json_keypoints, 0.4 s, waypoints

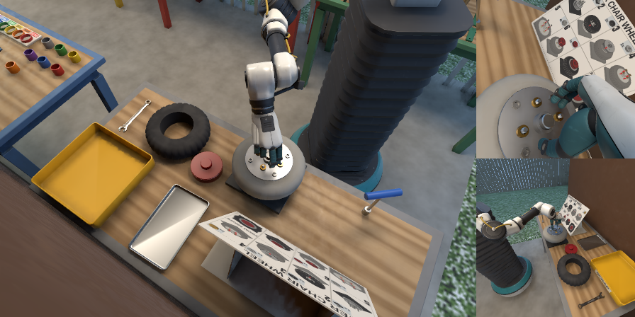R 461 -450 154, 0 0 -100, 97 24 0, 56, tips 15 11 124, 23 82 126, 6 82 125, -10 40 66, -22 39 59. Base. Camera 921 -519 887, -51 -3 -86, -3 100 -1
{"arm": {"points": [460.4, -450.1, 273.8, 423.5, -459.4, 153.8, 497.5, -440.7, 153.9], "thumb": [15.0, 10.7, 124.4], "index": [23.4, 82.4, 125.5], "middle": [6.4, 81.7, 125.2], "ring": [-10.3, 40.0, 65.8], "little": [-21.8, 39.5, 59.0]}, "base": [0.0, 0.0, 0.000]}

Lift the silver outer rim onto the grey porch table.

{"arm": {"points": [459.7, -449.4, 264.1, 428.5, -457.3, 144.1, 491.1, -441.6, 144.2], "thumb": [15.0, 15.6, 124.4], "index": [23.4, 75.6, 125.7], "middle": [6.4, 78.1, 125.5], "ring": [-10.4, 39.9, 65.8], "little": [-21.5, 39.5, 58.4]}, "base": [0.1, 0.4, 0.000]}
